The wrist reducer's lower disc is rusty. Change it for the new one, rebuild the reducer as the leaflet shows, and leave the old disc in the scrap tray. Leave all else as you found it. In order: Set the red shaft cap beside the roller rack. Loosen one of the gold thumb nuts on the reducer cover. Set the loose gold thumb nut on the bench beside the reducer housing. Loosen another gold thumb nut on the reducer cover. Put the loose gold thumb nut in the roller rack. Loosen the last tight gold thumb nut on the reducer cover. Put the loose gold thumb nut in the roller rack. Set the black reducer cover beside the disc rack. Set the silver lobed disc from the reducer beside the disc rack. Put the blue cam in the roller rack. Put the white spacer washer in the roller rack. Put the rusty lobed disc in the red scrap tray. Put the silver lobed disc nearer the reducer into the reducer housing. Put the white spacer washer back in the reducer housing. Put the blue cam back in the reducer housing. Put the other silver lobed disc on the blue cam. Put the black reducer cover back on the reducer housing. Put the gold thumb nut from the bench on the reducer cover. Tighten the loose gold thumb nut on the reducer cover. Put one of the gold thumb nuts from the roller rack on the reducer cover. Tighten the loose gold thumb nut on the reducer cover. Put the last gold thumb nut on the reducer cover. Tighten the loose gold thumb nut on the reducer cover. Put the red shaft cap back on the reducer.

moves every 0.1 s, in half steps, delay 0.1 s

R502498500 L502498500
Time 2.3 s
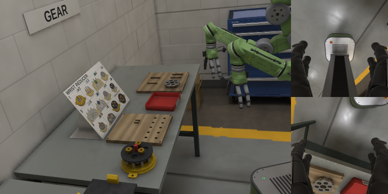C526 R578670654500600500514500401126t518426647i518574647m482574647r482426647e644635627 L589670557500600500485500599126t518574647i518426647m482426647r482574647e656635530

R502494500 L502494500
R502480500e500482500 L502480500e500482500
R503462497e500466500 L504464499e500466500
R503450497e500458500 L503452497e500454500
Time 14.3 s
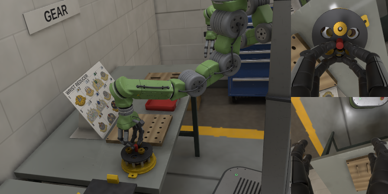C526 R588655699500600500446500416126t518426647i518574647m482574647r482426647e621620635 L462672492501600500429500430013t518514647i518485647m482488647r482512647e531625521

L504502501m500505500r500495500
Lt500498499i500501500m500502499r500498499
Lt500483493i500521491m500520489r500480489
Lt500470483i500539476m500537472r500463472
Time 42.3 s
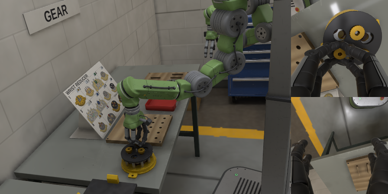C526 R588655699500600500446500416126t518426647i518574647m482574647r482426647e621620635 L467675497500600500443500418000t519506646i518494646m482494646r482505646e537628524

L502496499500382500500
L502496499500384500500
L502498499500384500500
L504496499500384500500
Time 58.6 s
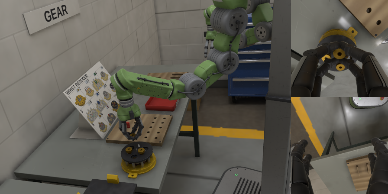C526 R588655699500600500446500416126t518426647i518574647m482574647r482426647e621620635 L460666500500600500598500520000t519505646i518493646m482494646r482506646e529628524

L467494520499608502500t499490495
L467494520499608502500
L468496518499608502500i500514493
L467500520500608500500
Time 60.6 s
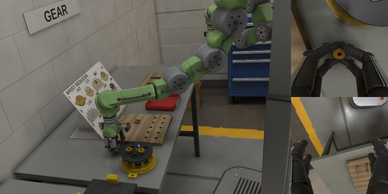C526 R589655699500600500446500416126t518426647i518574647m482574647r482426647e621620635 L439691512499600500459500409000t519505646i518493645m482494646r482505646e515622527

L502500499
hold
L502498501500500500500
hold
hold
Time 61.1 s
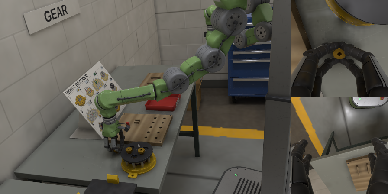C526 R588655699500600500446500416126t518426647i518574647m482574647r482426647e621620635 L439691512499600500459500409000t519505646i518493645m482494646r482506646e515622527

Lm500515492r500485492
hold
L504500499t499493496i500511495m500511494r500489494
L506504500500498500500t499502499i500501499m500501498r500499498
L506506500t499511500i500491501m500490500r500510500
Lt499513500i500488501m500487501r500513501
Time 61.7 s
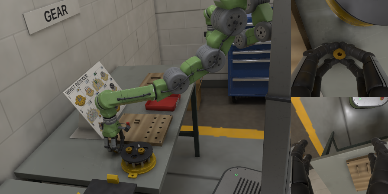C526 R588655699500600500446500416126t518426647i518574647m482574647r482426647e621620635 L439692512499600500460500408000t519508645i518492645m482493645r482507645e515623527

Lt500513501i500487502m500486502r500514502
Lt500507501i500493501m500492501r500510502
Lt500501501i500498501m500498501r500503501
Li500501500m500501500r500499500
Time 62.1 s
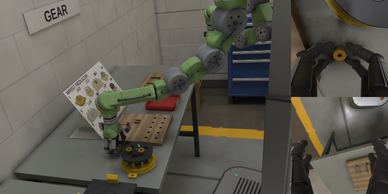C526 R588655699500600500446500416126t518426647i518574647m482574647r482426647e621620635 L439693512499600500460500408024t518520647i518481647m482480647r482520647e515623527

Lt500498500
hold
Lt500499500i500501500m500501500r500498500
Lm500501500
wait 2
L504496499
L504494499
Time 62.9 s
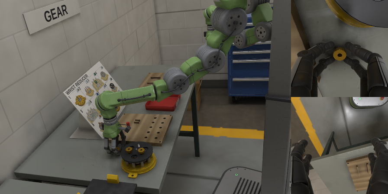C526 R588655699500600500446500416126t518426647i518574647m482574647r482426647e621620635 L439692512499600500460500408020t518518647i518482647m482482647r482517647e515623527

L502494501
L502496501
hold
hold
L502476501t500499500i500501500r500499500
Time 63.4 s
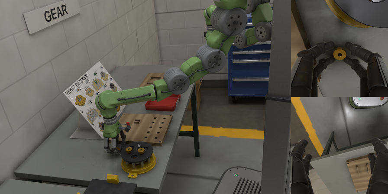C526 R588655699500600500446500416126t518426647i518574647m482574647r482426647e621620635 L440692512499600500460500408020t518518647i518482647m482482647r482517647e516623527

L502450501t500496498i500506498m500506498r500494498
L504426499t500498500i500502500m500502500r500499500
L505412497501504498500t500496499i500505498m500505498r500495498
L509416492501528498500t500493498i500509497m500509497r500490497
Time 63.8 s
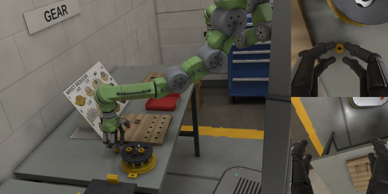C526 R588655699500600500446500416126t518426647i518574647m482574647r482426647e621620635 L440680511499600500459500409014t518515646i518485646m482485646r482514646e516619527

L515432484500556500500t500501501i500499501m500499501r500502501
L521458477500578500500t500503501i500496502
L522478473499594498500r500507502
L523488469499600498500
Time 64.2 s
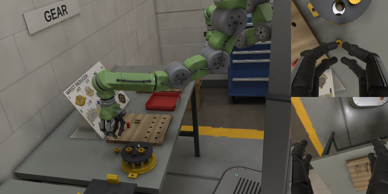C526 R588655699500600500446500416126t518426647i518574647m482574647r482426647e621620635 L442668508499600501429499430011t518514646i518487646m482487646r482513646e518616525

L525492470500600500500
L525494472500602500500
L525496472500602500500
L525496472500602500500
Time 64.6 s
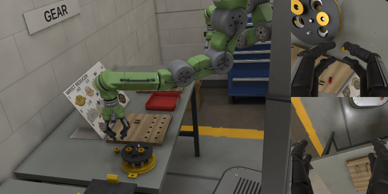C526 R588655699500600500446500416126t518426647i518574647m482574647r482426647e621620635 L447666501500600501400500499015t518516646i518484647m482485647r482516646e521613523

L525496470498600501500
L525498472498600501500
L523498471500602500500
L523498471500600500500
